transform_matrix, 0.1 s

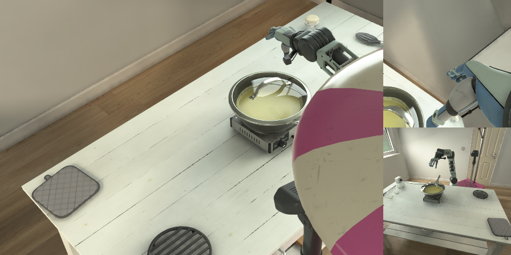R 818 280 400, 43 19 -88, 71 54 46, 81, tips 12 -11 103, 18 88 105, 3 89 105, -11 90 103, -23 86 87. Camera -684 352 1486, 72 11 -69, 7 -99 -8
matrix: -0.564 0.706 0.428 0.818 0.821 0.539 0.191 0.280 -0.096 0.459 -0.883 0.400; gripper: 0.081; thumb: 0.012 -0.011 0.103; index: 0.018 0.088 0.105; middle: 0.003 0.089 0.105; ring: -0.011 0.090 0.103; little: -0.023 0.086 0.087

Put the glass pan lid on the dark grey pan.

matrix: -0.564 0.706 0.429 0.817 0.821 0.539 0.191 0.280 -0.096 0.460 -0.883 0.409; thumb: 0.012 -0.011 0.104; index: 0.018 0.089 0.105; ring: -0.011 0.090 0.102; little: -0.024 0.088 0.085
